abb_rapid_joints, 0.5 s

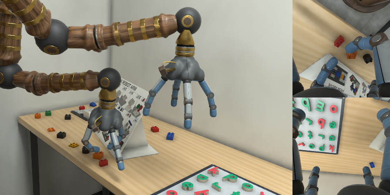R joints -73 50 77 95 -50 -103 -103, 630 26 269, 0 0 -100, 0 100 0, 195, tips 0 -110 179, 109 0 179, 0 109 179, -109 0 179. L joints -25 -16 6 115 -3 -105 46, 380 171 64, -6 11 -99, -89 -46 1, 32, tips 0 26 163, 146 0 157, 0 -26 163, -146 0 158. Torso joints 584. Base. Camera 429 -851 540, 10 96 -25, 99 -9 5
T_ROB_R: MoveAbsJ [-73.1,50.4,77.1,95.2,-50.2,-102.9,-102.7], vmax, fine, tool0;
T_ROB_R: g_MoveTo 195.4;
T_ROB_R: Set_thumb [0.0,-109.6,178.9];
T_ROB_R: Set_index [109.4,0.0,179.0];
T_ROB_R: Set_middle [0.0,109.4,179.0];
T_ROB_R: Set_ring [-109.4,0.0,179.0];
T_ROB_L: MoveAbsJ [-25.4,-16.1,5.6,115.2,-3.4,-104.6,46.5], vmax, fine, tool0;
T_ROB_L: g_MoveTo 31.9;
T_ROB_L: Set_thumb [0.0,25.6,163.1];
T_ROB_L: Set_index [146.2,-0.1,157.2];
T_ROB_L: Set_middle [-0.3,-25.9,163.2];
T_ROB_L: Set_ring [-145.7,0.0,157.9];
Set_torso [584.2];
Set_base [0.0,0.0,0.0];

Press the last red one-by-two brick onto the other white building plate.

T_ROB_R: MoveAbsJ [-73.0,50.4,77.1,95.2,-50.2,-102.9,-102.7], vmax, fine, tool0;
T_ROB_L: MoveAbsJ [-25.4,-16.0,5.3,111.8,-3.9,-101.4,46.8], vmax, fine, tool0;
T_ROB_L: Set_thumb [0.0,25.5,163.0];
T_ROB_L: Set_index [145.3,-0.1,157.5];
T_ROB_L: Set_middle [-0.3,-26.1,163.2];
T_ROB_L: Set_ring [-145.9,0.0,158.1];
Set_base [-0.1,0.0,0.0];
